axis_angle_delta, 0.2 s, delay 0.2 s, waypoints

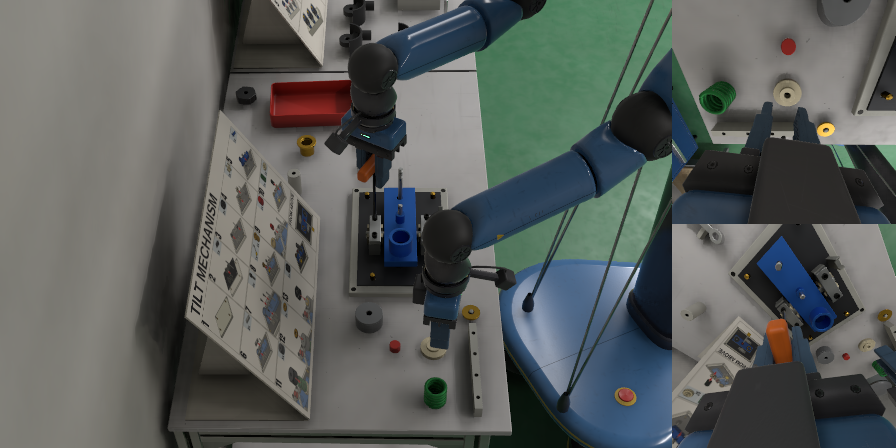R 601 -55 159, 0 0 -100, -57 82 0, 21. L 609 213 57, 0 0 -100, -59 -81 0, 30. Base. Camera 1071 986 1286, -24 -63 -74, -92 40 -4

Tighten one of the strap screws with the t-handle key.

right position: -0.2 0.0 0.1; rotation: 0.00 0.00 1.00 50.5; gripper: 1.0
left position: -0.1 0.0 0.1; rotation: 0.04 -0.26 0.96 0.3
base: 0.0 0.0 0.0
